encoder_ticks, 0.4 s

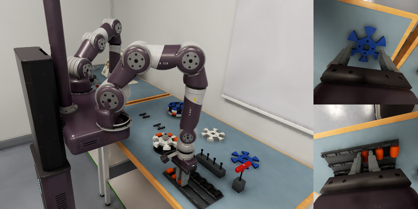R joints 40 33 42 109 1 -3 -41, 266 -361 24, -1 0 -100, 1 100 0, 19. L joints 29 49 6 130 2 -5 -31, 306 325 47, 0 0 -100, 1 100 0, 80. Torso joints 775. Base. Camera -246 -859 669, 54 73 -41, 81 -58 4
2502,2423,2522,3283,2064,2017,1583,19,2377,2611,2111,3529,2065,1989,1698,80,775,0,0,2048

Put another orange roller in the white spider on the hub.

2460,2306,2494,3378,2037,2064,1603,0,2378,2602,2126,3521,2064,1992,1698,80,775,0,0,2048
